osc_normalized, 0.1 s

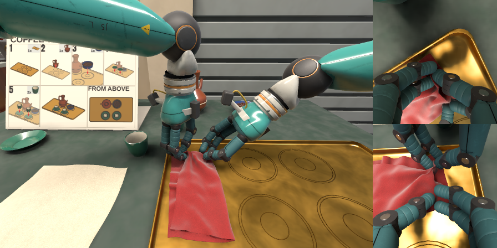R 476 -51 25, 2 68 -74, 100 -2 1, 0, tips 0 -8 145, 12 7 146, -12 6 144. L 483 11 24, 0 0 -100, 81 -59 0, 0, tips 0 6 143, 12 -6 144, -12 -7 146. Base. Head 0 30. Camera 198 0 261, 87 0 -50, 0 -100 0

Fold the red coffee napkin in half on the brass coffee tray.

[0.000, 0.000, 0.000, 0.000, 0.000, 0.000, 1.00, 0.000, 0.000, 0.000, 0.000, 0.000, 0.000, 0.000, 0.000, 0.000, 0.000, 0.000, 0.000, 0.000, 0.000, 0.000, 1.00, 0.000, 0.000, 0.000, 0.000, 0.000, 0.000, 0.000, 0.000, 0.000, 0.000, 0.000, 0.000, 0.000, 0.000]
